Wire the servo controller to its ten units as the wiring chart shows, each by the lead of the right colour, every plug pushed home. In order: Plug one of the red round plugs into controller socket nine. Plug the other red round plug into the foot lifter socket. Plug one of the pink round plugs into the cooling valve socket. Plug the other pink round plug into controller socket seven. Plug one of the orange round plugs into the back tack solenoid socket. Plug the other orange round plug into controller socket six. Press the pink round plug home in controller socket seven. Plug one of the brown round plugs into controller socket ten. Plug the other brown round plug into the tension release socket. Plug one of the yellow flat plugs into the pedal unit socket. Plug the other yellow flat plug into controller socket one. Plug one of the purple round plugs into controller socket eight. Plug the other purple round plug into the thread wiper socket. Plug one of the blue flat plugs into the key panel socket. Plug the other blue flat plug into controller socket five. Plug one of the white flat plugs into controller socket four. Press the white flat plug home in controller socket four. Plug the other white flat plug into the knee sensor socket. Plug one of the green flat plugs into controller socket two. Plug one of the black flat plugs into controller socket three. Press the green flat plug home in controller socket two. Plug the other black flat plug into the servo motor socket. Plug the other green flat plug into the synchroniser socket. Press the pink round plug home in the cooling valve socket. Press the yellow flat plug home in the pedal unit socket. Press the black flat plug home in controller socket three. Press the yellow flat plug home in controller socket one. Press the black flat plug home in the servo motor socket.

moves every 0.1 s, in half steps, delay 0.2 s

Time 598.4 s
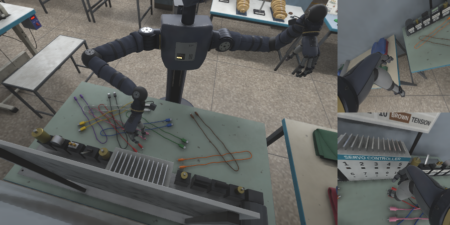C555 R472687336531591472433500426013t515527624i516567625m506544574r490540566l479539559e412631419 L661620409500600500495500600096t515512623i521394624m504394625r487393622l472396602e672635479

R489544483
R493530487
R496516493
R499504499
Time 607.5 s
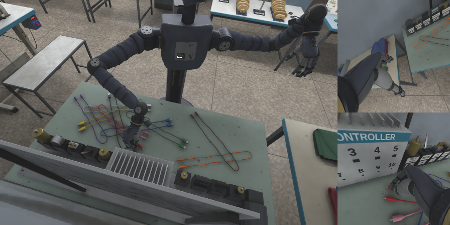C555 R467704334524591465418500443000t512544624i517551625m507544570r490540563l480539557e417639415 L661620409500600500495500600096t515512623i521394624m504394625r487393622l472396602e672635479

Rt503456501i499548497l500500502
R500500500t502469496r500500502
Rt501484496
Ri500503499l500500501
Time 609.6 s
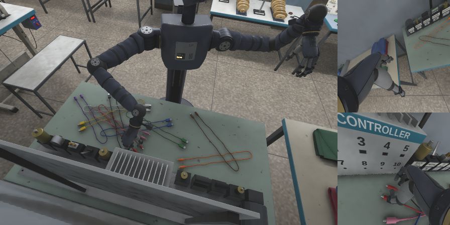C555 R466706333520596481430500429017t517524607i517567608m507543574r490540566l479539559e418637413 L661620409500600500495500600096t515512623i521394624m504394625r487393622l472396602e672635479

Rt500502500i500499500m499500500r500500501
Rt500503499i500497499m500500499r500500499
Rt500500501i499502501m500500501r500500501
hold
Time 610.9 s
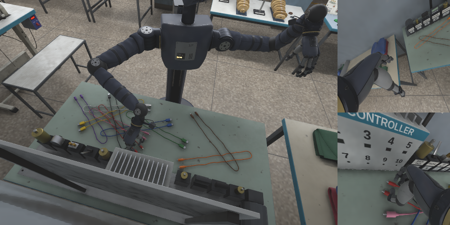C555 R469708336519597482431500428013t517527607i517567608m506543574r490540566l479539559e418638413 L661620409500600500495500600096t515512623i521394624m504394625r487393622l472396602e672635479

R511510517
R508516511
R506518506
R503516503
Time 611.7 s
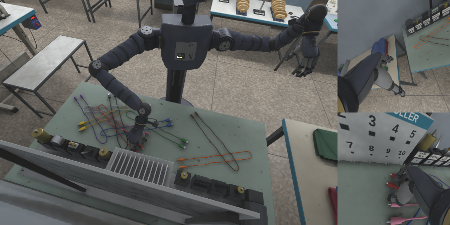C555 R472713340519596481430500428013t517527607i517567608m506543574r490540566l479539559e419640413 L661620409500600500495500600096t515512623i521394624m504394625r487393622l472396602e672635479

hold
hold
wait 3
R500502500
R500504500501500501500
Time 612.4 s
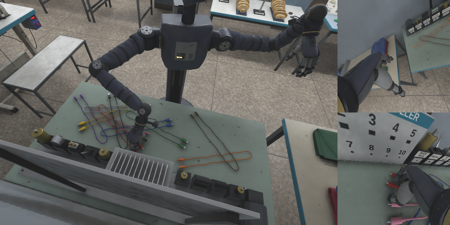C555 R472713340519596481430500428013t517527607i517567608m506543574r490540566l479539559e419641413 L661620409500600500495500600096t515512623i521394624m504394625r487393622l472396602e672635479

R503506500
R503506500
R500500500
hold
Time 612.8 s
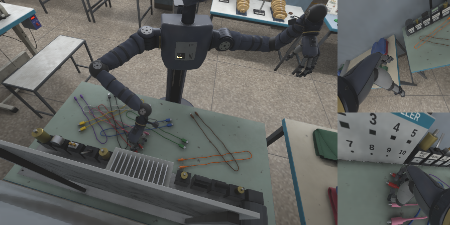C555 R472713340518597482430499428013t517527607i517567607m506543574r490540566l479539559e419641412 L661620409500600500495500600096t515512623i521394624m504394625r487393622l472396602e672635479

hold
hold
hold
hold
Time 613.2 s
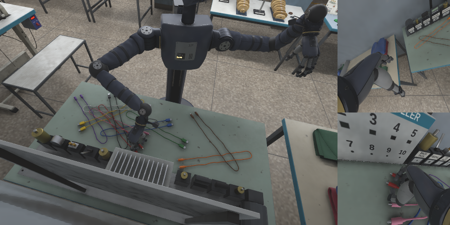C555 R472713340518597482430500428013t517527607i517567607m506543574r490540566l479539559e419641412 L661620409500600500495500600096t515512623i521394624m504394625r487393622l472396602e672635479

Rt500505500i500495501
hold
Ri500495500
Ri501494500
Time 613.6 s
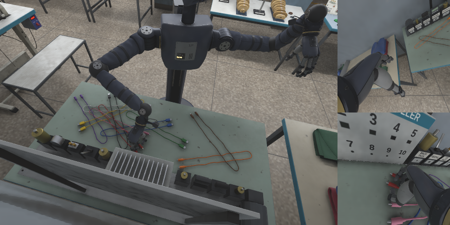C555 R472713340518597482430500428007t517531607i518563608m506543574r490540566l479539559e419641412 L661620409500600500495500600096t515512623i521394624m504394625r487393622l472396602e672635479

Rt500501500i501494500
Rt501502500i501495500
Rt500503500i500494500
Rt500500499i500499499
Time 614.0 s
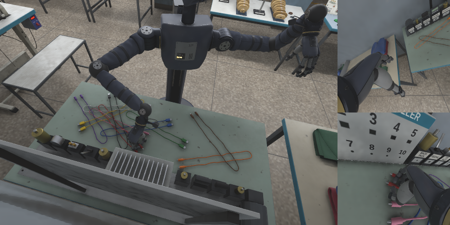C555 R472713340518597482430500428002t517533607i519557609m506543574r490540566l479539559e419641412 L661620409500600500495500600096t515512623i521394624m504394625r487393622l472396602e672635479

Rt500502498i501496497m500500499r500500499l500500499
R500502500t501506496i502494495m500500497r500500497l500500498
Rt501508496i501492496l500500497
R500502500m500500497r500500497
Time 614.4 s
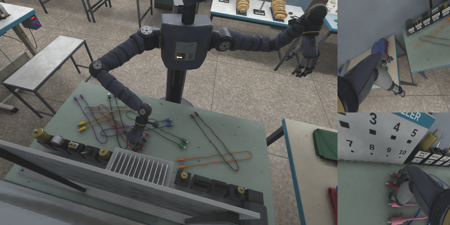C555 R472713340518597482430500428002t517533607i519556608m506543573r490540565l479539558e419641412 L661620409500600500495500600096t515512623i521394624m504394625r487393622l472396602e672635479

R501502499t501509495m500500497r500500497l501501497
R501504499i502491495m500500497r500500497
Rm500500497r500500497l500501498
Rm500500497r500500497l500500498
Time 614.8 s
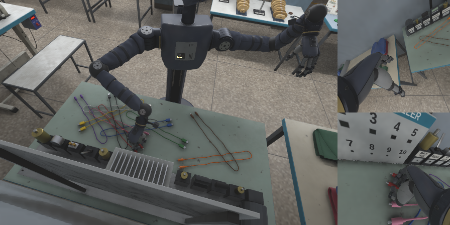C555 R472713340518597482430500428002t518533607i518556609m507544569r490540561l480540555e419641412 L661620409500600500495500600096t515512623i521394624m504394625r487393622l472396602e672635479

hold
Rt500508496m500500497r500501497l500501498
R501502501
hold
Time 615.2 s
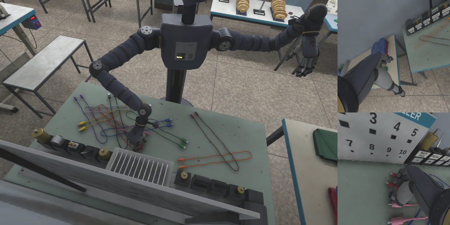C555 R472713340518597482430500428001t518533607i519556609m507544566r490540558l479540552e419641412 L661620409500600500495500600096t515512623i521394624m504394625r487393622l472396602e672635479

Rm500501498r500501499l500501499
R500504500
hold
R500502500r499501499
hold
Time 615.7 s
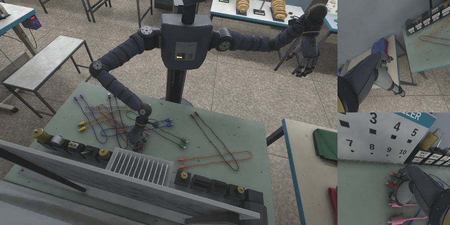C555 R472713340518597482430500428002t518533607i519556609m507545563r490542556l478542551e419641412 L661620409500600500495500600096t515512623i521394624m504394625r487393622l472396602e672635479

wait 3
R503504500
hold
R507502501
R510502501
R513502501
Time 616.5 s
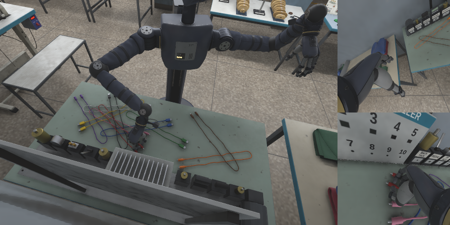C555 R473713340518597482430500428002t517534607i519556609m507545563r490542556l478542551e420641412 L661620409500600500495500600096t515512623i521394624m504394625r487393622l472396602e672635479

R513502501
R516502502
R514502500
R513502501
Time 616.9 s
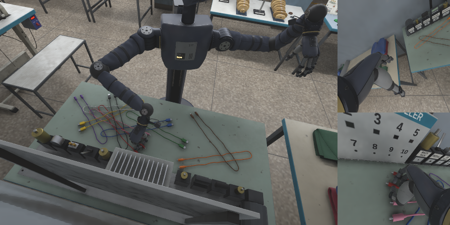C555 R475713340518597482430500428002t517534607i519556609m507545563r490542556l478542551e421641411 L661620409500600500495500600096t515512623i521394624m504394625r487393622l472396602e672635479

R510500501
R507500501
R506500500
hold
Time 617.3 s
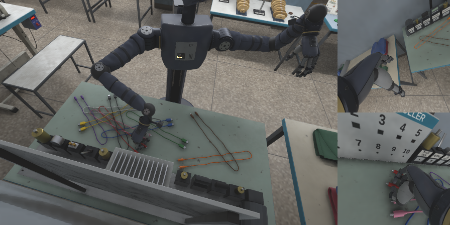C555 R477713341518597482430500428002t517534607i519556609m507545563r490542556l478542551e422642410 L661620409500600500495500600096t515512623i521394624m504394625r487393622l472396602e672635479

hold
hold
hold
hold
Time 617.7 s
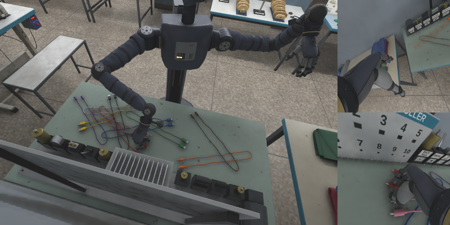C555 R478713341518597482430500428002t517534607i519556609m507545563r490542556l478542551e422642410 L661620409500600500495500600096t515512623i521394624m504394625r487393622l472396602e672635479

Rt502507496r500501500
Rt501503498i500496498
R499502499t500499500i500501500r500499500
Rt500498500i500502500r500499500
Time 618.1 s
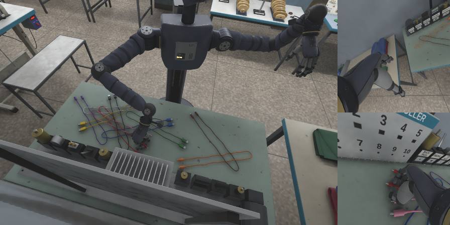C555 R478713341518597482430500428002t517534607i519556609m507545563r490543556l478542551e422642410 L661620409500600500495500600096t515512623i521394624m504394625r487393622l472396602e672635479

Rt500496501i500503500
Rt500495500i500507500m500500501r500500501l500500501
Ri499508499m500499505r500500503l500498504
Rt501499499i499505499m500498507r500499503l500499503
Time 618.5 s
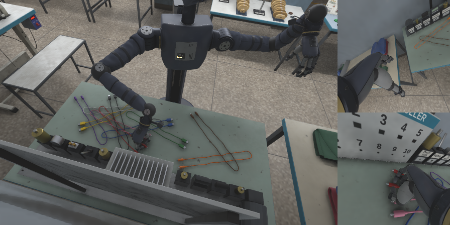C555 R477714340518597482430500428008t517530607i519560609m507545563r490542556l478542551e422642410 L661620409500600500495500600096t515512623i521394624m504394625r487393622l472396602e672635479

Rm500499507r500498507l501498505
Rm500500506r500499505l500500503
Rr500500504l500500503
Rr500500502l500500502
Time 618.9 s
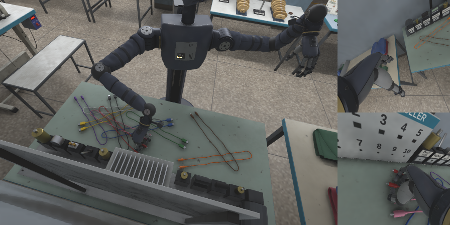C555 R477714340518597482430500428011t518528606i518565608m507543572r490540563l478540556e422642410 L661620409500600500495500600096t515512623i521394624m504394625r487393622l472396602e672635479

Rm500500501r500500502
hold
Rl501500501
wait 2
R500498500l500499501
R500494500
R500488500
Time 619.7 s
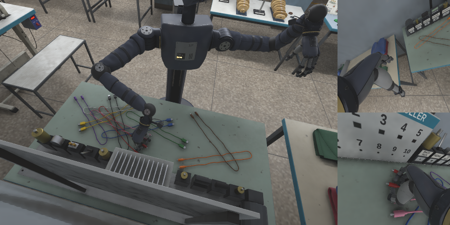C555 R477714340518597482430500428011t518528606i518565608m507543574r490540566l479539559e422642410 L661620409500600500495500600096t515512623i521394624m504394625r487393622l472396602e672635479

R499486499
R493486493
R487490487500502500500
R483494483500504500500
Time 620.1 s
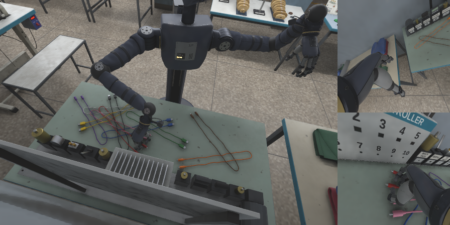C555 R477711340518597482430500428011t518528606i518565608m507543574r490540566l479539560e422641410 L661620409500600500495500600096t515512623i521394624m504394625r487393622l472396602e672635479

R483500483500506500500
R485500482
R486500483500504500500
R483498483500504500500
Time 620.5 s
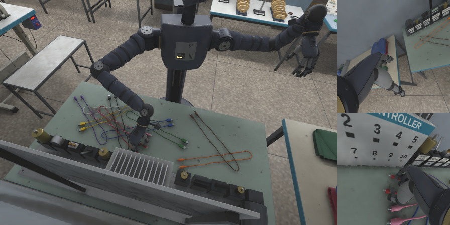C555 R473711336518597482428500431011t518528606i518565608m507543574r490540566l479539560e422640410 L661620409500600500495500600096t515512623i521394624m504394625r487393622l472396602e672635479

R483500483499506499500
R483500483499506499500
R485502484500504500500
R489506489
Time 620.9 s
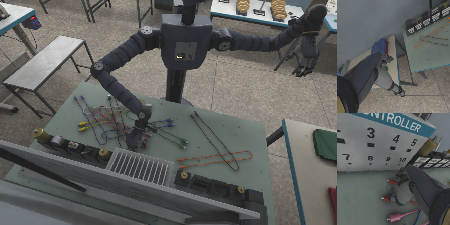C555 R470710332518596481425500433011t518528606i518565608m507543574r490540566l479539560e422640410 L661620409500600500495500600096t515512623i521394624m504394625r487393622l472396602e672635479

R493510493500502500500
R496510496
R499508499
hold
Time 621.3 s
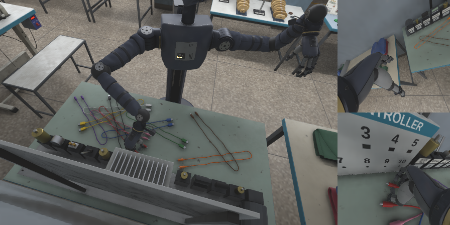C555 R468712330517597481425500434011t518528606i518565608m507543574r490540566l479539560e423641409 L661620409500600500495500600096t515512623i521394624m504394625r487393622l472396602e672635479

hold
R500500500
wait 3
R500502503
R500504503
hold
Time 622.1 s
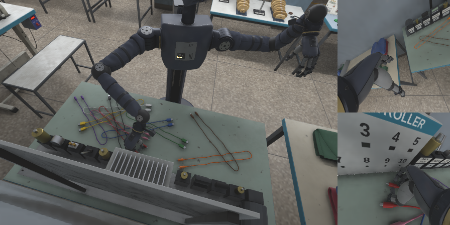C555 R468713331517597480425500434011t518528606i518565608m507543574r490540566l479539560e423641409 L661620409500600500495500600096t515512623i521394624m504394625r487393622l472396602e672635479

R499504501501502501500
hold
R501504501500500500500
R500504500
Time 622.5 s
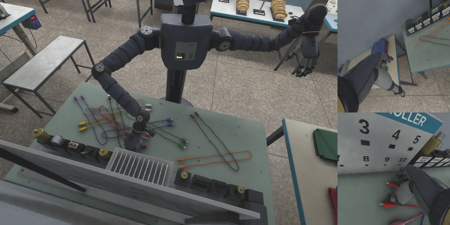C555 R468714331516597481424500435011t518528606i518565608m507543574r490540566l479539560e423642409 L661620409500600500495500600096t515512623i521394624m504394625r487393622l472396602e672635479

R500504500
R500504500
R501504501
R500504500
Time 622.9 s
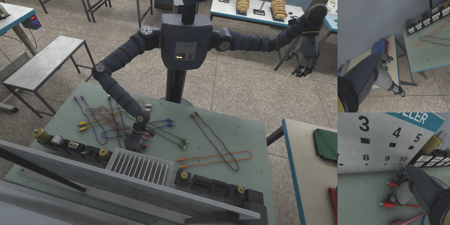C555 R468715331517597481424500435011t518528606i518565608m507543574r490540566l479539560e423642409 L661620409500600500495500600096t515512623i521394624m504394625r487393622l472396602e672635479

R500504500
hold
R499504501
hold
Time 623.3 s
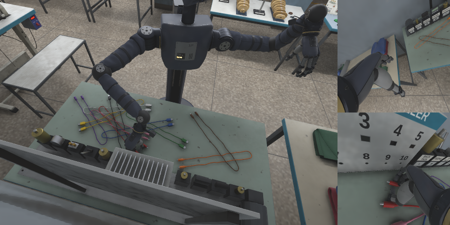C555 R468715331517597481424500435011t518529606i518565608m507543574r490540566l479539560e423642409 L661620409500600500495500600096t515512623i521394624m504394625r487393622l472396602e672635479

R500500500
hold
Rt499500501i499500500
hold
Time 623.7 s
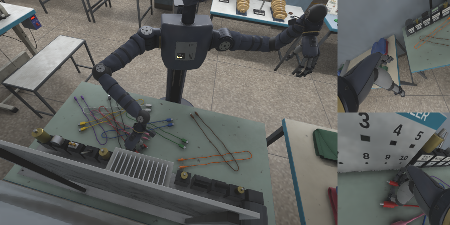C555 R468715331517597481424500435010t518529606i518565608m507543574r490540566l479539560e423642409 L661620409500600500495500600096t515512623i521394624m504394625r487393622l472396602e672635479

hold
hold
Rt499502500i500498500
Rt500505500i501495500
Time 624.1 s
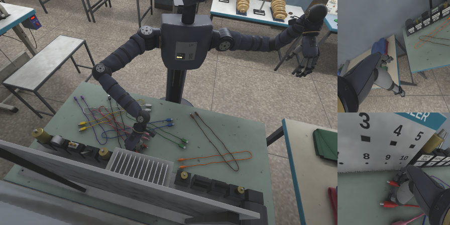C555 R468715331517597481424500435010t517529607i517565608m507543574r490540566l479539560e423642409 L661620409500600500495500600096t515512623i521394624m504394625r487393622l472396602e672635479

hold
Ri500495500
Ri500495500
Rt500501500i500497500
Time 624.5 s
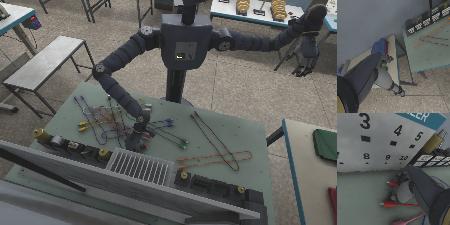C555 R468715331517597481424500435003t517533606i518560608m507543574r490540566l479539560e423642409 L661620409500600500495500600096t515512623i521394624m504394625r487393622l472396602e672635479

Rt500500498i500497498l500500499
Rt500505497i501494496m500500498r500500497l500500498
R500502500t501510495i502490494m500500497l501500497
R500502500t501507497i501494497m500500497r500500497
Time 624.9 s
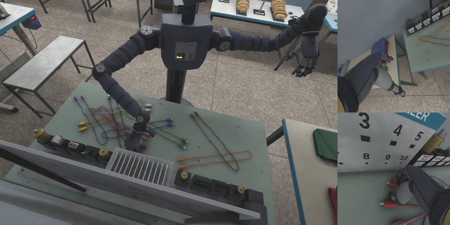C555 R468715331517597481424500435002t517533605i518558607m507543573r490540565l479539559e423642409 L661620409500600500495500600096t515512623i521394624m504394625r487393622l472396602e672635479

R500502500t501504499i501496499m500500497r500500497l501501497
Rm500500497
R500504500m500500497r500500497l500500498
Rt501506497i501494497m500500497r500501497l500500498
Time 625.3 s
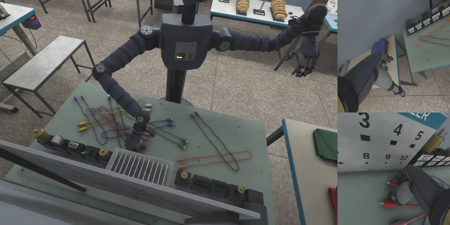C555 R468715331517597481424500435001t518534606i519557607m507543569r490540561l479540555e423643409 L661620409500600500495500600096t515512623i521394624m504394625r487393622l472396602e672635479

Rt501507497i501493497m500500497l500500498
R500502500t501508496i501492496m500500497r500501497l500501498
R500502500t501509496i501491496l500501498
Rt501510495i502490495m500501498r500501498
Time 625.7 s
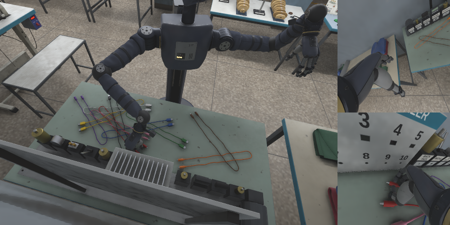C555 R468715331517597480424500435001t518535605i519557607m507543565r490541558l479540553e423643409 L661620409500600500495500600096t515512623i521394624m504394625r487393622l472396602e672635479

Rl500501499
Rm500501499r499501499
Rm500501499r499501499
hold
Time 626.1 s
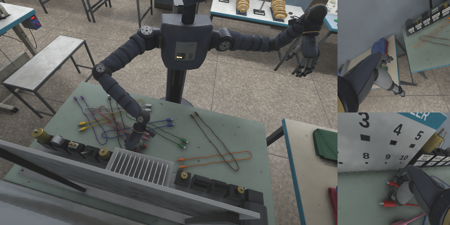C555 R468715331517597481424500435001t518535605i521557607m507544563r490542556l478541551e423643409 L661620409500600500495500600096t515512623i521394624m504394625r487393622l472396602e672635479

hold
R501500499
R501494499
R501486499t501508496i499492495l500501500
R500480500500502500500t501505498i499495497
R503480500500510500500t501503499i500496498
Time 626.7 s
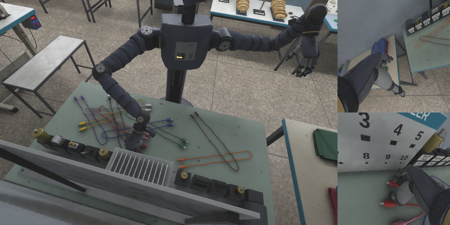C555 R468715331517597481424500435001t518535606i521557607m507545563r490543556l478541551e423642409 L661620409500600500495500600096t515512623i521394624m504394625r487393622l472396602e672635479

R503482500500518500500
R504486499500524500500
R506488497500526500500
R506492497500528500500t500505498
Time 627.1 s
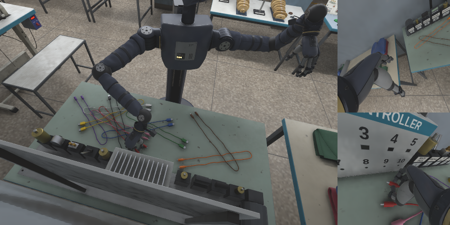C555 R469711331515597479419500442002t518534606i519557608m507545563r489543556l478542551e425641407 L661620409500600500495500600096t515512623i521394624m504394625r487393622l472396602e672635479

R504494499500528500500
R504496499500526500500t500504498
R504496499501526501500t501504498
R507496499501526501500
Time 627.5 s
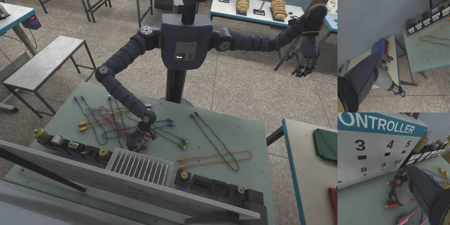C555 R469709330511597476408500460002t518534606i519557608m507545563r489543556l478542551e430642404 L661620409500600500495500600096t515512623i521394624m504394625r487393622l472396602e672635479

R507496499500528500500
R507498499500528500500
R506498497500526500500
R506498497500526500500
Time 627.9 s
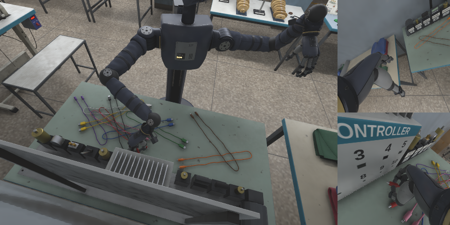C555 R471708330506597475402500479002t518534606i519557608m507545563r489543556l478542551e436643400 L661620409500600500495500600096t515512623i521394624m504394625r487393622l472396602e672635479

R506496497500526500500
R507496499500526500500
R504496499500528500500
R506496497501528501500
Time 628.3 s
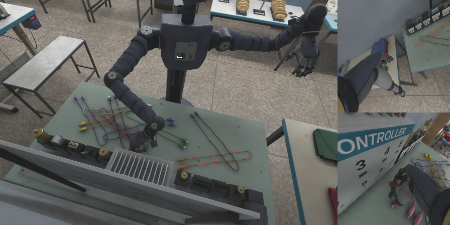C555 R471708330501597474400501498002t518534606i519557608m507545563r489543556l478542551e442644397 L661620409500600500495500600096t515512623i521394624m504394625r487393622l472396602e672635479

R506496497501526501500
R504496496499526501500
R506498494499528501500
R506498494500528500500
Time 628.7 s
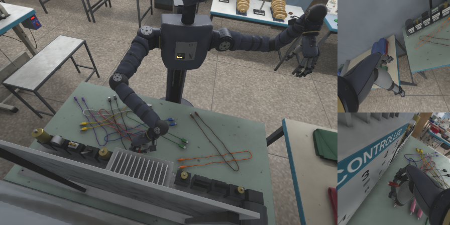C555 R472707329495597475402500518002t518534606i519557608m507545563r489543556l478542551e449645394 L661620409500600500495500600096t515512623i521394624m504394625r487393622l472396602e672635479

R506498494500526500500
R503498492500520500500
R499498490500512500500
R496498490500506500500
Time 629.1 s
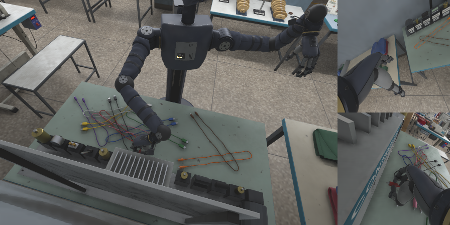C555 R473707328490597476407500537002t518534606i519557608m507545563r489543556l478542551e456646392 L661620409500600500495500600096t515512623i521394624m504394625r487393622l472396602e672635479

R497500491
hold
hold
hold
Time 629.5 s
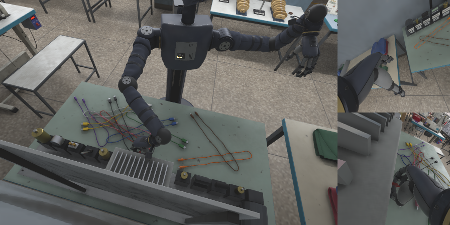C555 R473707326490597477409500541002t518534606i519557608m507545563r489543556l478542551e458646392 L661620409500600500495500600096t515512623i521394624m504394625r487393622l472396602e672635479

hold
hold
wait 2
R500500497
R500498497t502506497i500493496
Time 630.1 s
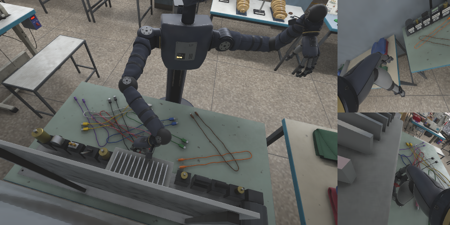C555 R473707326489597477409500540002t518534606i519557608m507545563r489543556l478542551e458646392 L661620409500600500495500600096t515512623i521394624m504394625r487393622l472396602e672635479

R500498497501502499500t503507497i501492496
R500498497504502499500t503509496
R500498494504502499500t502509496i502492496
R500498494504502499500
